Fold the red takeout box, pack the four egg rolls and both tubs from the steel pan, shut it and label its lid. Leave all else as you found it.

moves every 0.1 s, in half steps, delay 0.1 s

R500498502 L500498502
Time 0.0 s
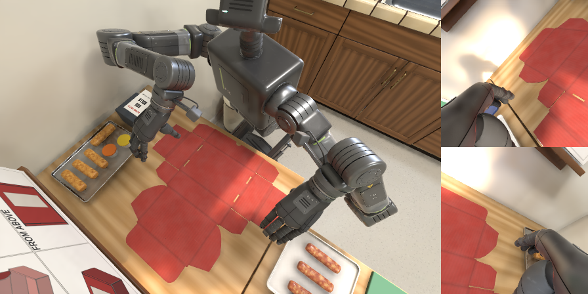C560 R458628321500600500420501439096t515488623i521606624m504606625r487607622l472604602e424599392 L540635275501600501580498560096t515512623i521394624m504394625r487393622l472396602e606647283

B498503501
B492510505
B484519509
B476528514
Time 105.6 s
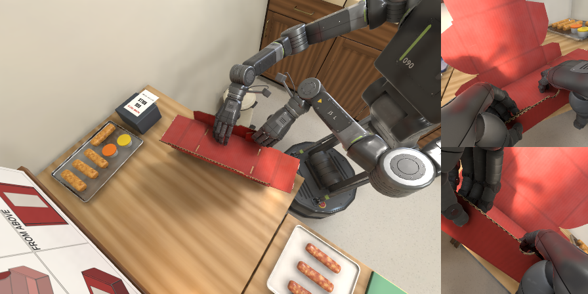C560 R510669357490597480461478411086t515497624i521597625m504598625r488598621l472598606e577629442 L535658349463591517559509580005t516458620i521435623m504441623r488435622l472433609e602610291

Lt501498500i500501500m500505499r500503500l500503500
Lt501498500i500500501m500504499
Lt501495499i500502500m500505499r500503500l500503500
Rm500487502 Li500502500r500503500
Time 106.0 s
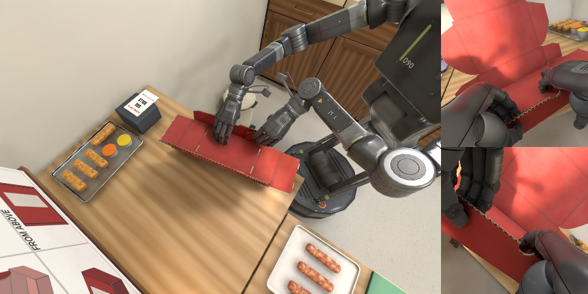C560 R509669357490597480461478411086t515497624i521596625m504598625r488598621l472598606e577629442 L535658349463591517559509580005t516460622i521436624m504443624r488439622l472437609e602610291

Lt500494498m500505498l500503500
L500502500t500494498i500502499m500506498r500502500
Lt500493498r500502500
Rm500486501 Lt501490497i500504499m501507497
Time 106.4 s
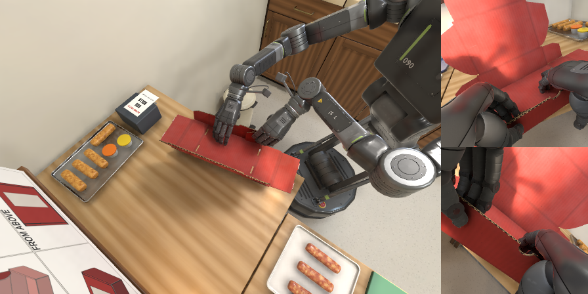C560 R510668357490597480461478411086t515497624i521596625m504598625r488598621l472598606e577629442 L535657349463591517559509580004t516460622i521438624m504444625r488442622l472441609e602610291

Lt501487495i500505499m501508497
Lt502484493i500507498m501509496
L501502494t501488495i500505498m500507497
L508502478500502500500t500497499i500501500m500502499e508492476
L520502462500504500500t499501500i500499500m500499500r500499500l500499500
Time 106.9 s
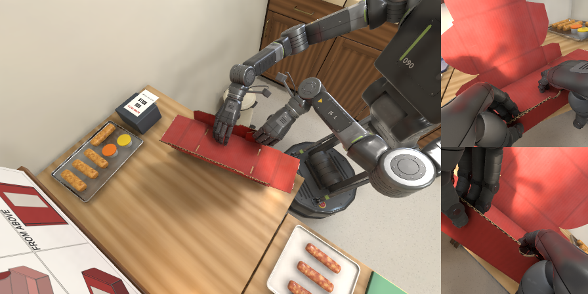C560 R509669356490597480461478411085t515497624i521596625m504597625r488598621l472598606e577629442 L536658349463591517559509580002t517459622i521438624m504444625r488443622l472441609e602609289

Rm501487501 L539502457t498502500i500498500m500498500r500498500l500498500
L551502457500500502500t498503500i500497500m500497500r500497500l500497500
L547496441501496516500t498502500i500497500m500496500r500497500l500497500
Rm501487502 L537492419501494530500t498508500i500493501m500491500r500492500l500492500e548504423
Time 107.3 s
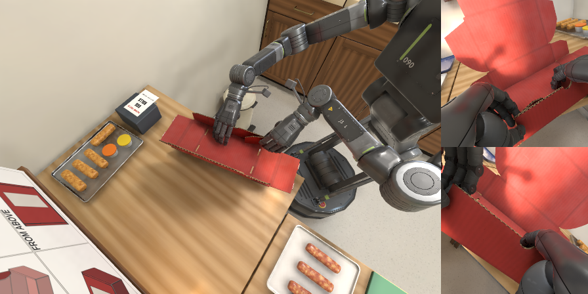C560 R509669356490597480461478411085t515497624i521596625m504597625r488598621l472598606e577629442 L544658340461590518560511579008t517462623i521436624m504442625r488441622l472438609e608610278

L533490395502490546500t499515501i500486501m500487500r500486500l501489500e566506411
L528490379504488556500t499518501i500484501m500487500r500488500l500486500e580510409
L516490380503490552500t500514501i500489501m500488501r500490500l500488500
L500496380501492540500i500496501r500493500e588518432
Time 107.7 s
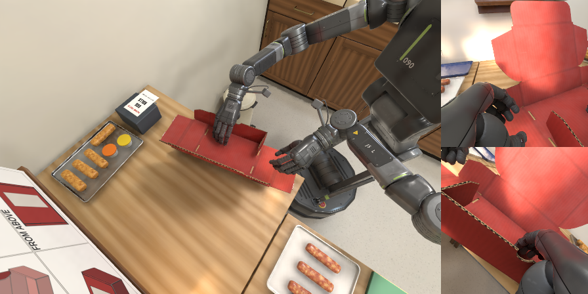C560 R509668357490597480461478411085t515497624i521596625m504597625r488598621l472598606e577629442 L549655318432572515548528583038t515478624i521421625m504428625r488428622l472425610e624612259

L479506388500494522500i500501500
L462514395t500502500i500503500m500499500
L452516409502500502500i500504500
L447514428504500499500
